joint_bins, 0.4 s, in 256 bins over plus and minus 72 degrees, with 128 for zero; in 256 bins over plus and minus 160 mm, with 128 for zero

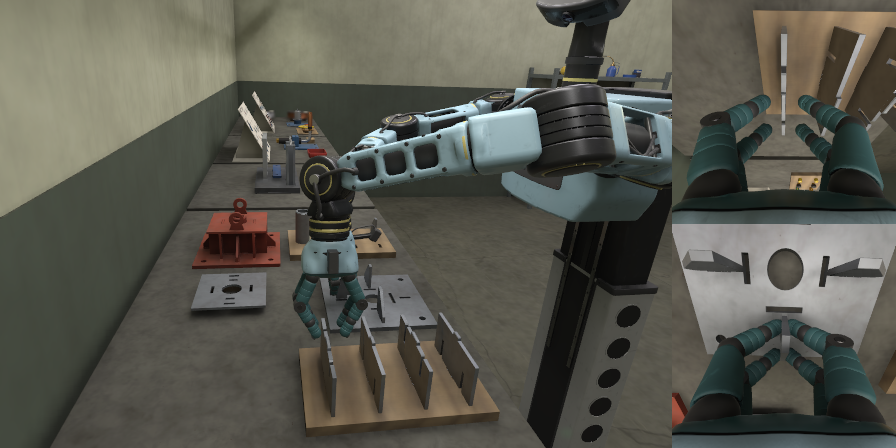R joints 80 3 -99 57 92 -80 -38, 513 3 42, -11 0 -99, -3 100 1, 0, tips 19 -7 130, 19 9 130, -19 6 130, -19 -10 130. L joints 104 30 -122 70 100 -78 36, 577 263 124, 0 21 -98, -100 0 0, 28, tips 19 22 131, 19 -22 131, -19 -22 131, -19 22 131. Torso joints 737. Base. Camera 659 820 498, -14 -93 -35, -99 14 3

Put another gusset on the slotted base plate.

127 128 127 127 128 130 127 0 128 128 128 128 128 128 128 128 128 128 128 128 128 128 128 128 128 128 128 65 128 128 128 128 128 128 128 128 128 128 128 128 128 128 128 128
